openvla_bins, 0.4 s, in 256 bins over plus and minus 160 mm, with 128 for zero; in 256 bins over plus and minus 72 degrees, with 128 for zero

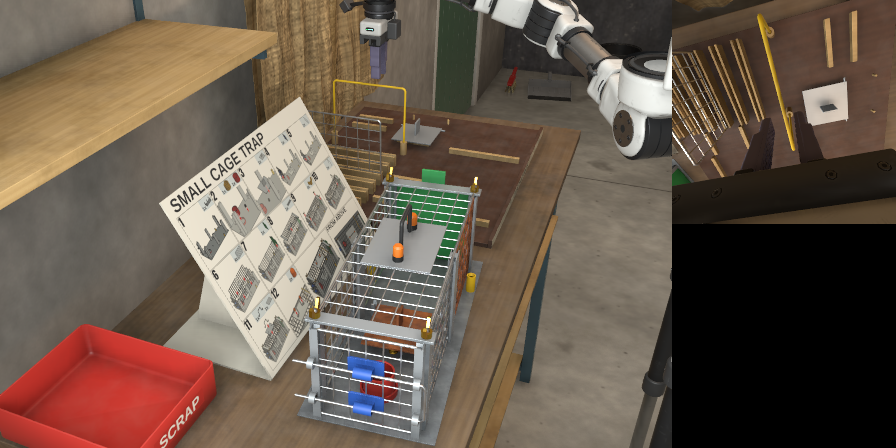R 94 -339 1610, 2 86 51, 39 -48 79, 24. Base. Camera 732, -2 -86 -51

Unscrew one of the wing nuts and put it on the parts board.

129 115 120 128 128 128 57 128 128 128
